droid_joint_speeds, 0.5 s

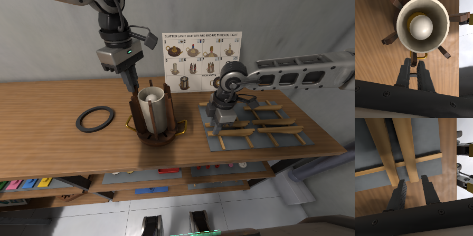R joints 99 47 -109 116 -89 77 -21, 386 -173 63, -1 0 -100, -100 2 0, 31. L joints 130 21 -126 90 -52 75 114, 466 106 209, 1 0 -100, -89 46 -1, 14. Torso joints 416. Base. Head -5 48. Camera 119 -7 427, 67 -6 -74, -9 -100 0

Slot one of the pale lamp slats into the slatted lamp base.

[-0.14, -0.04, -0.06, -0.06, -0.14, -0.11, 0.02, 0.72, 0.10, 0.00, 0.07, -0.11, 0.08, 0.18, -0.05, 0.87, 0.000, 0.000, 0.000, 0.000, 0.00, 0.00]
